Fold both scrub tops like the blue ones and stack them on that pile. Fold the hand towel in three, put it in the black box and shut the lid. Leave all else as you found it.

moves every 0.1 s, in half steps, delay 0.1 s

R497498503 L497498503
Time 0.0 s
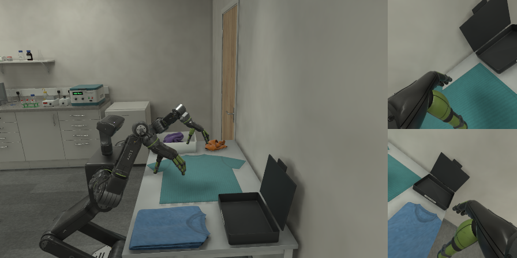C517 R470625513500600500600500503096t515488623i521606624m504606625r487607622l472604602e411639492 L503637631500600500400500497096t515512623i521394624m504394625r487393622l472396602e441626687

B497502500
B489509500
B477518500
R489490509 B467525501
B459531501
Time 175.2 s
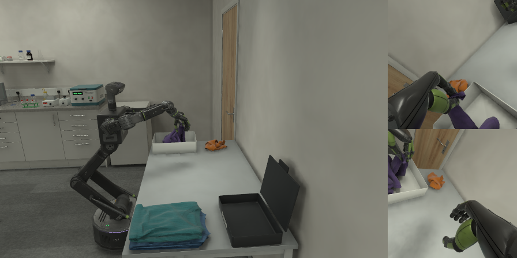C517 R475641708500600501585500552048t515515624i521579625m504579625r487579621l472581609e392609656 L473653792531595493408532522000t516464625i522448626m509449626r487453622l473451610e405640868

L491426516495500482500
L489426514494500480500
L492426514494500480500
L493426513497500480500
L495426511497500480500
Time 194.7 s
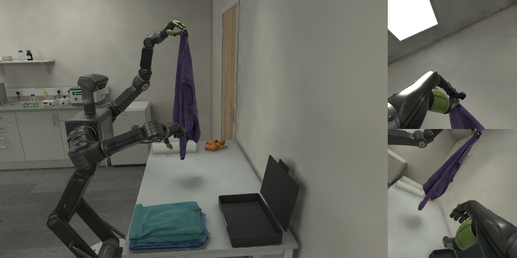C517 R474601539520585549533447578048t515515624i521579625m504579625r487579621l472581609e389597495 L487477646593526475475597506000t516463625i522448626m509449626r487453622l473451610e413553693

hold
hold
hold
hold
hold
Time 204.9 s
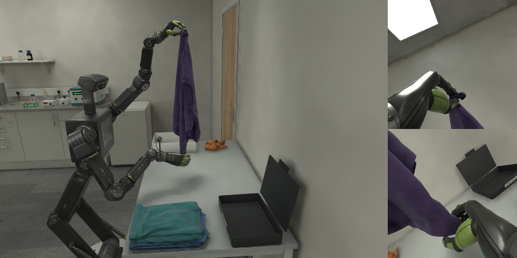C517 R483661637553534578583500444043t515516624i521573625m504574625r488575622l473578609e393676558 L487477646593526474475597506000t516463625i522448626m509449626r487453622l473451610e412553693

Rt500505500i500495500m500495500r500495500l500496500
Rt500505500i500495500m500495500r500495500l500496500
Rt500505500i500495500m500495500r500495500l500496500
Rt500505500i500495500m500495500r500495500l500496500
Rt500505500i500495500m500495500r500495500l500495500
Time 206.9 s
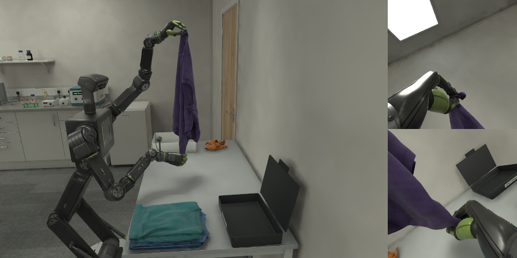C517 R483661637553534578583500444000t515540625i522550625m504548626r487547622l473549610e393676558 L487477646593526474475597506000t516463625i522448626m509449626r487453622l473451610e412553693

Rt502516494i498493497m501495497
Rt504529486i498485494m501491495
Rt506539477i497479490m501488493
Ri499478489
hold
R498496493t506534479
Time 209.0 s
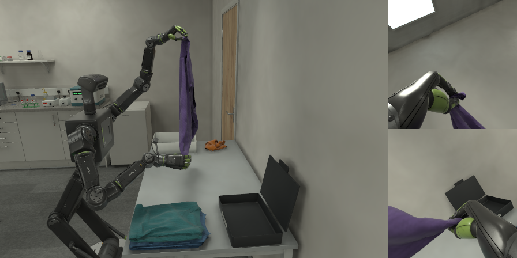C517 R490641582560532573580481442000t515547623i522552626m505547626r487547622l473549610e387656514 L488485667588539473463592512000t516463625i522448626m509449626r487453622l473451610e411557705

R509448426477492486500 L505524535503506508500
R508442428478494485500 L505526535503508508500
R507440429477494484500 L507526534503508506500
R508438430476492485500 L507528534503506506500
R508436433474492487500 L507528531502506507500
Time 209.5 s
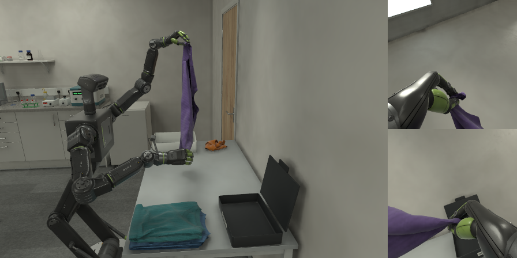C517 R493627562561540569579459454000t515547623i522552626m505547626r487547622l473549610e383636498 L490493676584545468458589516000t516463625i522448626m509449626r487453622l473451610e412561709

R507432438474494484500 L509532528502508507500
R505432442476494485500 L508532524502508507500
R504438452477494489500 L505530521503506506500
R503442459480496492500e498448493 L503528517503504506500
R503444465481496493500e501460496 L502528516503502506500
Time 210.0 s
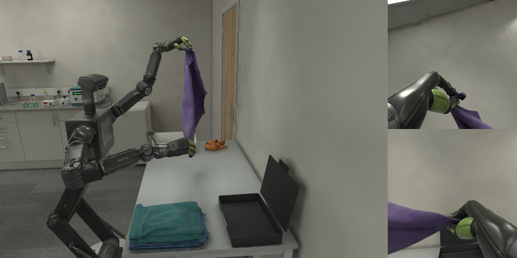C517 R495610546562547563575441471000t515547623i522552626m505547626r487547622l473549610e379615491 L493501682579551464454586521000t517463625i522448626m509449626r487453622l473451610e413566713

R505444463480496492500e504468498 L502530516502502504500
R505440463481496491500 L505534515502502504500
R506434464480496492500 L505540515503502506500
R503424465476496491500 L505548518503504506500e496532527
R502416463474494489500 L503552520503504506500e498536528
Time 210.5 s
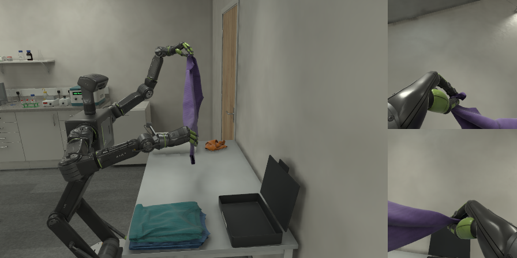C517 R497596535563554556572432485000t515547623i522552626m505547626r487547622l473549610e380608491 L495511686576555464450584523000t517463625i522448626m509449626r487453622l473451610e414572718

R502414463474494489500 L503554520503504506500e498538526
R503414467476494491500 L502554516503504506500e502536521
R506414467476496491500 L503556514503502506500e499540521
R506412467476496491500 L505556513503504506500
R505412469476496491500 L505560513503504506500
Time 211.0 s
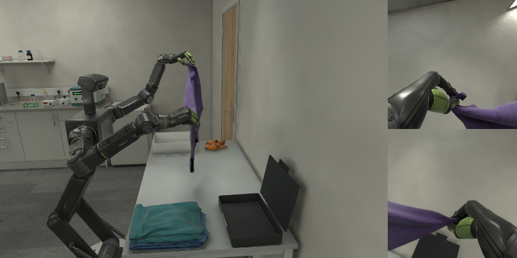C517 R499574524565560546566425505000t515547623i522552626m505547626r487547622l473549610e389604494 L496526690572559464447581527000t517463625i522448626m509449626r487453622l473451610e413582725

R502410472476496491500 L503560508503504506500
R502412474477498492500 L504562507503502506500
R502422480480498492500 L503554508502502504500
R501438487484498493500 L502540507502502504500
R498460496490498496500 L497522506
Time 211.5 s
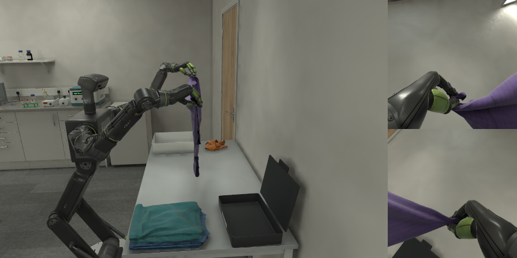C517 R501552516568564536559423524000t515547623i522552626m505547626r487547622l473549610e402591503 L498543692568563463444577530000t517463625i522448626m509449626r487453622l473451610e412593731

L496508502
R496496499
R497498497
hold
hold
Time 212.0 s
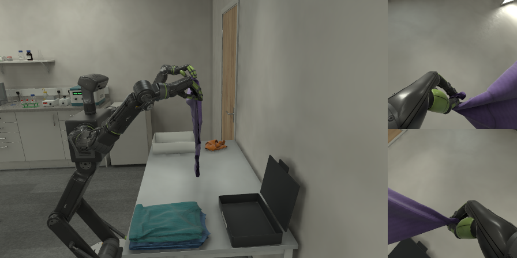C517 R501547515569564534558423528000t515547623i522552626m505547626r487547622l473549610e404587506 L498546692567564463444577531000t517463625i522448626m509449626r487453622l473451610e411595731

hold
hold
R494496503
R494496503 L496498502500502500500
hold
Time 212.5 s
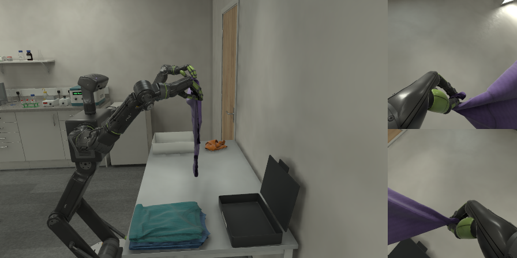C517 R501547515569564534558423528000t515547623i522552626m505547626r487547622l473549610e404587506 L499546692567564463443577531000t517463625i522448626m509449626r487453622l473451610e411595731

hold
hold
hold
hold
hold
hold
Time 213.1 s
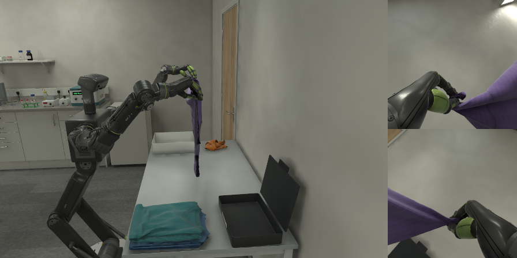C517 R501547516569564534558423528000t515547623i522552626m505547626r487547622l473549610e404587506 L499546692567564463444577531000t517463625i522448626m509449626r487453622l473451610e411595731

hold
hold
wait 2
B501502500
B506508500
B513518500
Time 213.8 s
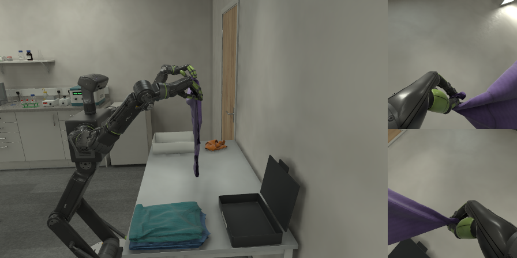C517 R501547516569564534558423527000t515547623i522552626m505547626r487547622l473549610e404587506 L499546692567564463444577531000t517463625i522448626m509449626r487453622l473451610e411595732

B520529500
B527538500
R503496517 B532545500
B535550500
B536552500
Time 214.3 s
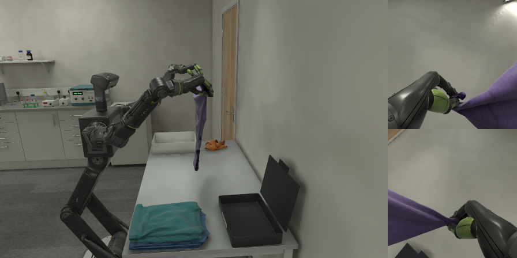C517 R515547536569564534558423528000t515547623i522552626m505547626r487547622l473549610e416586523 L512547712567564463443576531000t517463625i522448626m509449626r487453622l473451610e423595748

B536551500
B533547500
B529541501
B524534501
B517524500
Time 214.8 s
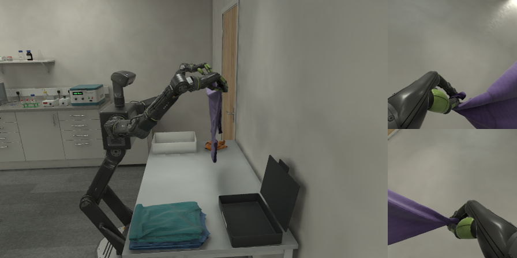C517 R531547560569564534558423528000t515547623i522552626m505547626r487547622l473549610e433587549 L528547736567564463444576531000t517463625i522448626m509449626r487453622l473451610e441595775

B510514500
hold
hold
hold
hold
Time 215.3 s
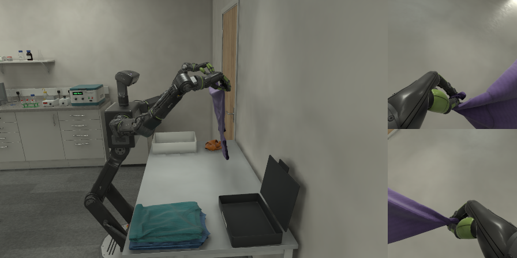C517 R535547565569564534558423527000t515547623i522552626m505547626r487547622l473549610e438587556 L532546742567564463444577531000t517463625i522448626m509449626r487453622l473451610e445595782

hold
hold
hold
L494496500
hold
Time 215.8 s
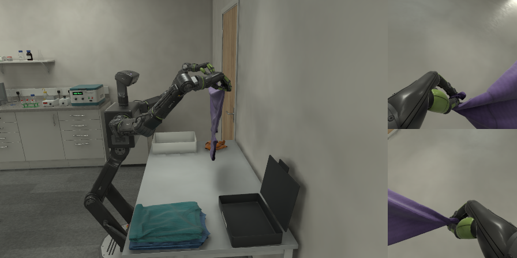C517 R536547566569564534558423528000t515547623i522552626m505547626r487547622l473549610e438587556 L533547743567564463443576531000t517463625i522448626m509449626r487453622l473451610e445595781

hold
L497498500
R499498504
R499498504
hold
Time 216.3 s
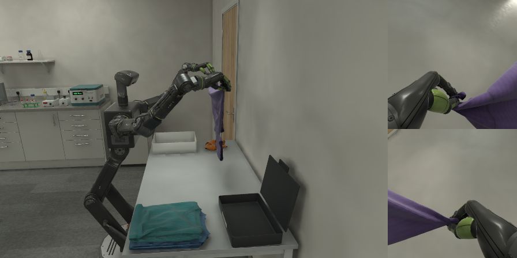C517 R536547566569564534558423528000t515547623i522552626m505547626r487547622l473549610e438587556 L533547742567564463444576531000t517463625i522448626m509449626r487453622l473451610e446595781

hold
hold
hold
hold
hold
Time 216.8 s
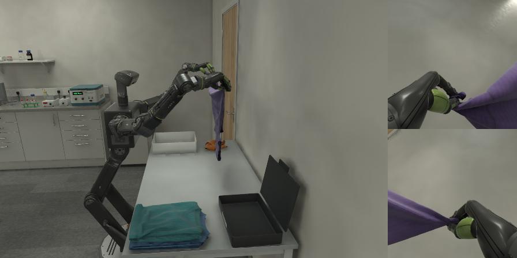C517 R536547566569564534558423528000t515547623i522552626m505547626r487547622l473549610e438587556 L533547742567564463444577531000t517463625i522448626m509449626r487453622l473451610e446595781

hold
hold
hold
hold
hold
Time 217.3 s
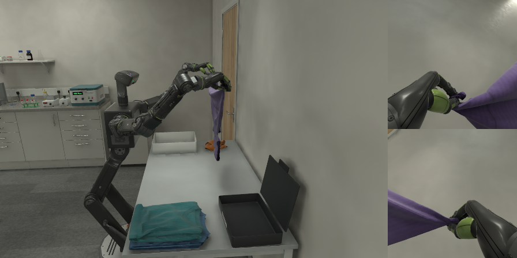C517 R536547566569564534558423528000t515547623i522552626m505547626r487547622l473549610e438587556 L533547742567564463444576531000t517463625i522448626m509449626r487453622l473451610e446595781

hold
hold
hold
hold
hold
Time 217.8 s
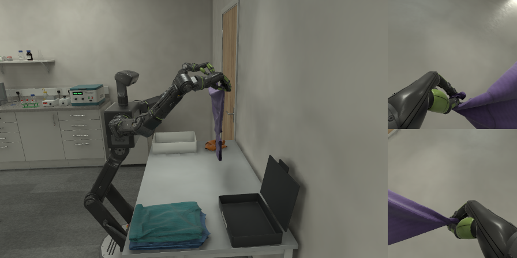C517 R536547566569564534558423528000t515547623i522552626m505547626r487547622l473549610e438587556 L533547742567564463444576531000t517463625i522448626m509449626r487453622l473451610e446595781

hold
hold
hold
hold
hold
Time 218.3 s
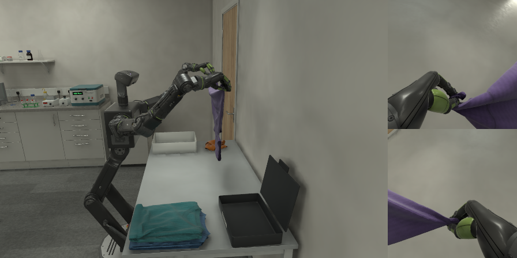C517 R536547566569564534558423528000t515547623i522552626m505547626r487547622l473549610e438587556 L533547742567564463444576531000t517463625i522448626m509449626r487453622l473451610e446595781

hold
hold
hold
R509506505 L509508508
R523518511501500499500 L523520514499500499500
R539534517501500496500 L541536517498500496500
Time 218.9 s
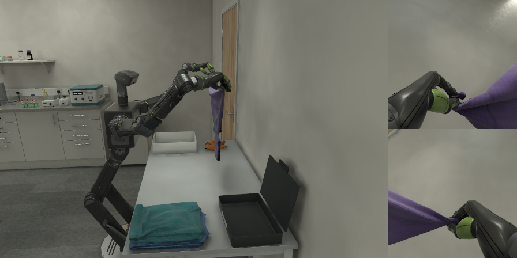C517 R537547566569564534558423528000t515547623i522552626m505547626r487547622l473549610e439587556 L534547743567564463444577531000t517463625i522448626m509449626r487453622l473451610e446595781

R547546520503500494500 L553546520497500494500
R552554521503500494500 L552552521497500494500
R549556518503500494500 L546554519497500494500
R541558517503500494500 L541556517497500494500
R539564515503500494500 L539560517496500493500
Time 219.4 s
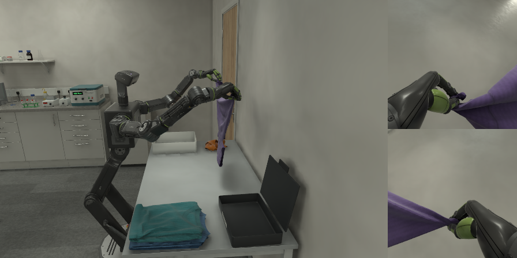C517 R550560571572560535554420526000t515547623i522552626m505547626r487547622l473549610e444595559 L547560747569561461447579529000t517463625i522448626m509449626r487453622l473451610e449603779

R534566510504500493500 L536564512496500493500
R530568506504500493500 L533568506497500494500
R528570502503500494500e513538512 L530568503497500494500
R524572498501500496500e509538514 L524570504
R511572497e504536504 L510572504
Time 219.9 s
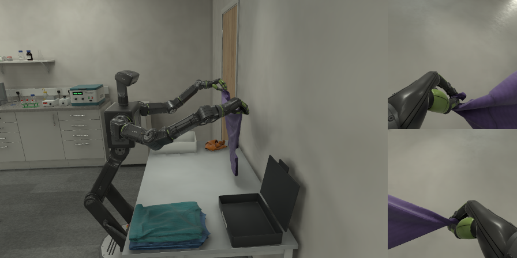C517 R560579573575555537550417524000t515547623i522552626m505547626r487547622l473549610e448606561 L558578750572555459451583527000t517463625i522448626m509449626r487453622l473451610e451615776

R496570499499500501500e490538493 L494572503501500501500
R469560501496500507500e468538475 L468562502504500507500
R446552501493500513500 L446554499509500511500e453526541
R435546502493500516500 L436550498509500514500e448516547
R435546502492500517500 L433550498509500517500
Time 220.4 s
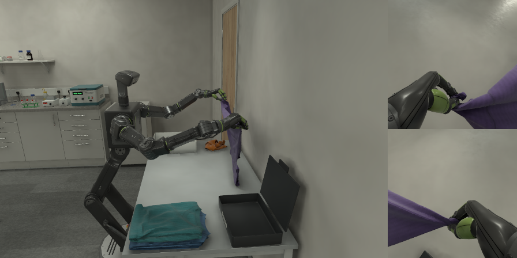C517 R557597573572559535553419526000t515547623i522552626m505547626r487547622l473549610e441616556 L554596750570559461448580529000t517463625i522448626m509449626r487453622l473451610e444625781

R435546502492500517500 L436548498509500517500
R435544502492500517500 L438546499509502517500
R435544502492498517500 L436544500509502517500
R436544500493498516500 L435542502509500517500
R436544500493500516500 L435544502507500515500
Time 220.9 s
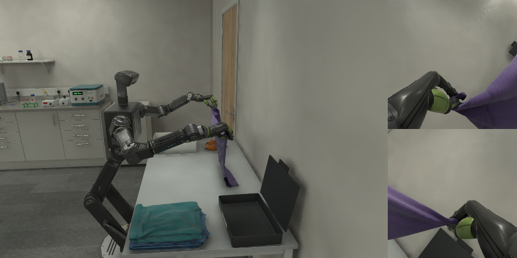C517 R539611573563572530565431531000t515547623i522552626m505547626r487547622l473549610e423616545 L537610750561572466437569535000t517463625i522448626m509449626r487453622l473451610e428627792

R438546502493500516500 L438546502507502515500
R439546503493500516500 L441548499507502515500
R441548502495498514500 L442550500506500514500
R443550499493498513500 L443550502507500513500
R442550497493500513500 L445550500509500514500
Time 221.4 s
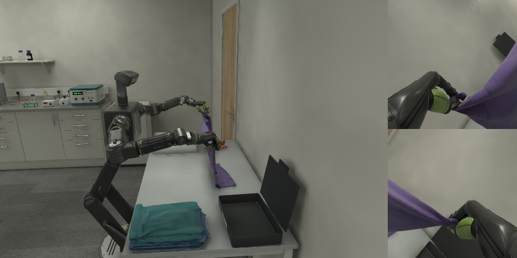C517 R523624573552581525574442535000t515547623i522552626m505547626r487547622l473549610e408612539 L520624750551581472429558539000t517463625i522448626m509449626r487453622l473451610e413624800

R442550497493500516500 L445550500507500515500
R443550499493500516500 L442550500507502515500
R445552500492498517500 L443550499507502515500
R443552502492498517500 L445554497509500517500
R445554500492500517500 L446556499509500517500
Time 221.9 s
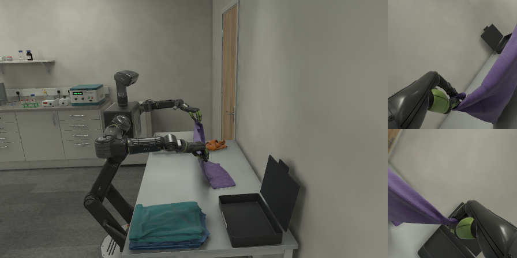C517 R508639572540589520581455539000t515547623i522552626m505547626r487547622l473549610e396605538 L505638750539589478422545543000t517464625i522448626m509449626r487453622l473451610e401616804

R446556499492500517500 L445556500509500517500
R448556500492500517500 L445556500509500517500
R448554500491500516500 L443556499509500517500
R448556500493500516500 L446556496510500515500
R448556500495500514500 L449556496509502514500
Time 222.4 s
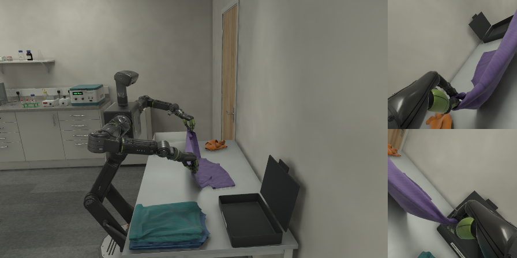C517 R493655572526596512586471541000t515547623i522552626m505547626r487547622l473549610e389599538 L490654750526596486416529546000t517464625i522448626m509449626r487453622l473451610e393607806

R448556500493500513500e484492502 L450556494506502514500
R448556500493500513500e487492502 L449556496506500514500
R449556501493498513500 L446558499507500513500
R448558503493498513500 L448556500507500513500
R458548504495500511500 L456546500506500511500
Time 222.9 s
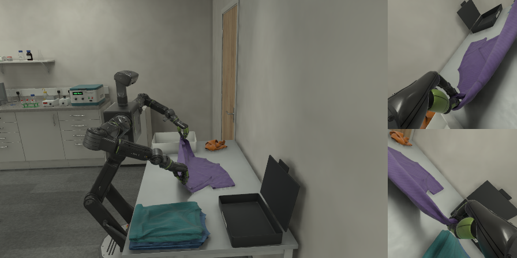C517 R479671572514599507589484543000t515547623i522552626m505547626r487547622l473549610e386595538 L476670749514599493414515548000t517464625i522448626m509449626r487453622l473451610e391602806

R470534502497500509500 L469532501504500507500
R483518500 L483516500502500504500
R494504500
hold
hold
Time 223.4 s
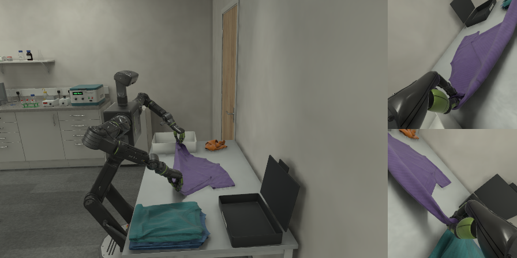C517 R471679572508600505590491543000t515547623i522552626m505547626r487547622l473549610e386594538 L469678749508600495413509548000t517464625i522448626m509449626r487453622l473451610e390601806

hold
R500498500
R501498499 L501500499
R503498497 L503500500
hold
L500498500
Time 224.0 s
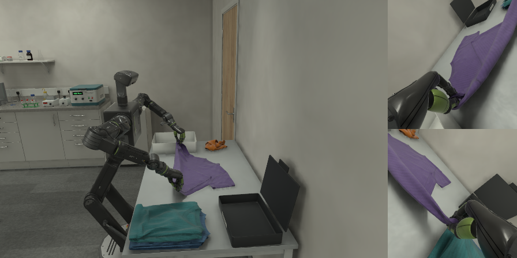C517 R472679572508600504590491543000t515547623i522552626m505547626r487547622l473549610e386595538 L470678749508600495413509548000t517464625i522448626m509449626r487453622l473451610e390602806

R499498501
hold
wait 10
R503502506 L497510497501500501500
R506506511499500501500 L497524492501498501500
R507510515497502503500 L498536484501494501500
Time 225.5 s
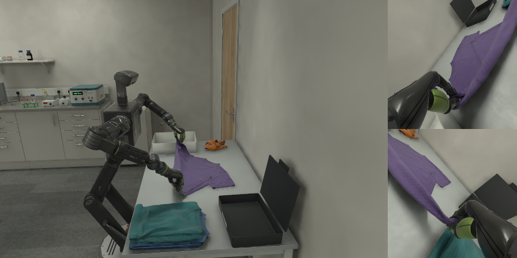C517 R472679572508600505590491543000t515547623i522552626m505547626r487547622l473549610e386595538 L470679748507600496413508548000t517464625i522448626m509449626r487453622l473451610e391603806

R510512518497502503500 L498544482501492501500
R513514521497500503500 L497550480503492503500
R513516521 L497550480503492503500
R509512517499500501500 L497540483501494501500
R506508511 L497528489
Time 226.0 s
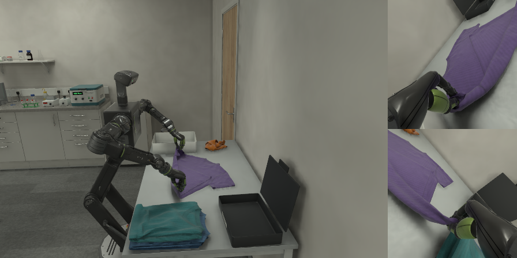C517 R475683577505600502590494543000t515547623i522552626m505547626r487547622l473549610e391601538 L469691743505600498410506543000t517464625i522448626m509449626r487453622l473451610e394616805

R503502506 L497514494500498500500
R500500503500500500500
hold
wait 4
R497498500
hold
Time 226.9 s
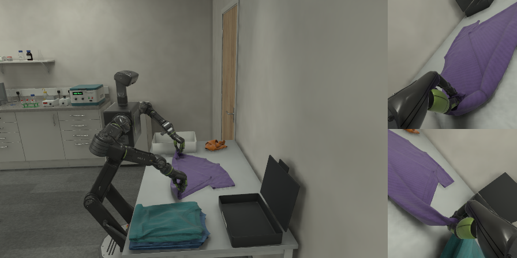C517 R476685579505600502590495543000t515547623i522552626m505547626r487547622l473549610e393603537 L469695742505600498409506541000t517464625i522448626m509449626r487453622l473451610e395620804

hold
hold
L504484501500498500500t503464482i497521490m496511494r500497500l499497500
L511466503499494501500t500485494i499503498m496498498r500489501l496488501
L521448501499490501500t499512500i500481501m497483500r499478501l498474501
L531440499500486500500t499522500i499476499m499476499r500470501l500476500
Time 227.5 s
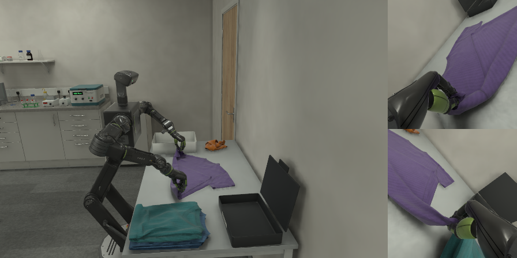C517 R476685579505600502590495543000t515547623i522552626m505547626r487547622l473549610e392603537 L471691742505600498408505538002t516462624i522446626m504446626r487447622l471445610e395619805

L545442493500484500500t499526500i499475498m500477499r501479499l502483499
L558452489500482500500t500515500i499487498m500487499l502491499e543538486
L565464481500482500500t500504500i500496500l501495499e556552479
L566470477500484500500t500499500e561560470
L566476474500486500500m500501500e564560464
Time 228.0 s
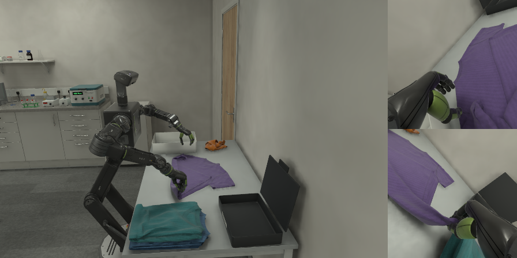C517 R476685579505600502590495543000t515547623i522552626m505547626r487547622l473549610e392602537 L483679740505600498403505525049t515485624i521421625m504422625r488422622l472421610e404626802

L567478473501488499500i500501500e570550458
L567484470501488499500
L568488468501488499500
L570492470500490500500
L566492471500490500500
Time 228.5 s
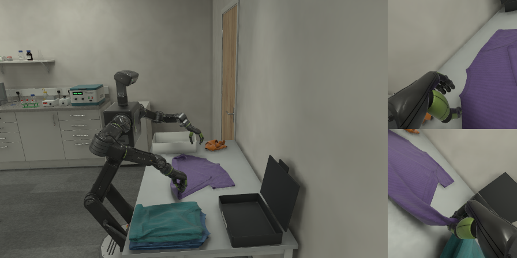C517 R476685578505600502590495543000t515547623i522552626m505547626r487547622l473549610e393602537 L504674731505600499401505512046t515484624i521423626m504423625r488422622l472420609e422639790

L553494479500492497500
L538496486500494497500
L518498495
hold
hold
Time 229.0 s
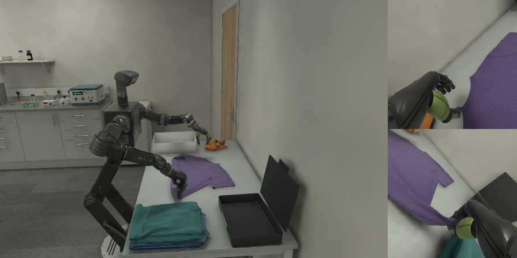C517 R476685578505600502590495543000t515547623i522552626m505547626r487547622l473549610e392602537 L515673726505600500400505507046t515484624i521423626m504423625r488422622l472420609e434643781

hold
hold
hold
L497498503
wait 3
R497498503
R497498506 B500499500
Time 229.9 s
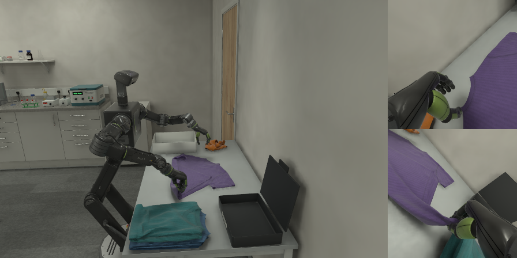C517 R476685578505600502590495543000t515547623i522552626m505547626r487547622l473549610e392602537 L515673727505600500400505507046t515484624i521423626m504423625r488422622l472420609e433643781

R497498509 B500497500
R497498509 B500495500
R497498511 B501494500
R498498514 B501493500
R496498518 B501491500
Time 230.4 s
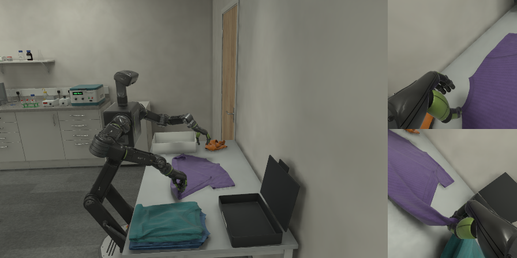C517 R476685579505600502590495543000t515547623i522552626m505547626r487547622l473549610e393603536 L515673725505600500400505507046t515484624i521423626m504423625r488422622l472420609e433643779

R496496521 B501490500
R495496523 B501489500
R495498526 B501488500
R496498527 B501487500
R495498528 B501486500
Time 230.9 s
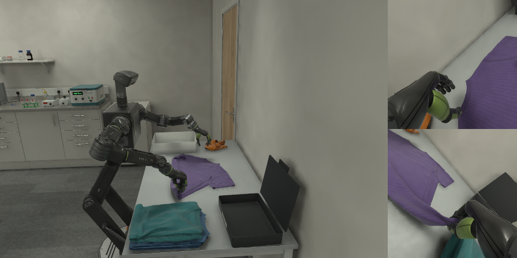C517 R476685579505600502590495543000t515547623i522552626m505547626r487547622l473549610e395605530 L516673719505600500400505507046t515484624i521423626m504423625r488422622l472420609e434643774

R495498531 B501485500
R495498531 B501484500
R495498531 B501484500
R494498533 B501484500
R494498536 B501484500
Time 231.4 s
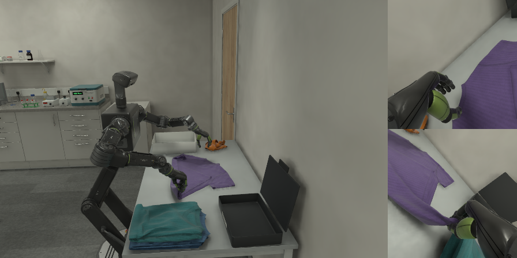C517 R476685579505600502590495543000t515547623i522552626m505547626r487547622l473549610e398608522 L516673710505600500400505507046t515484624i521423626m504423625r488422622l472420609e435643766

R495498534 B501483500
R495498534 B501483500
R494498533 B502483500
R495498534 B502484500
R497498533 B501484500
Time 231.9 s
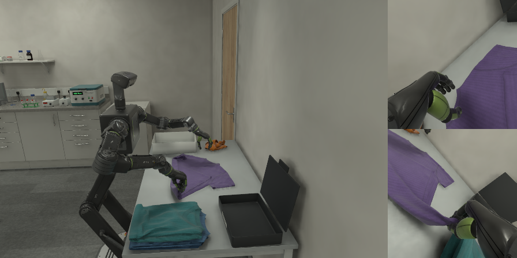C517 R476685579505600502590495543000t515547623i522552626m505547626r487547622l473549610e403613514 L517673702505600500400505507046t515484624i521423626m504423625r488422622l472420609e436643757

R497498533 B501485500
R494496530 B501485500
R495498528 B501486499
R495498528 B501487499
R496498524 B501488500
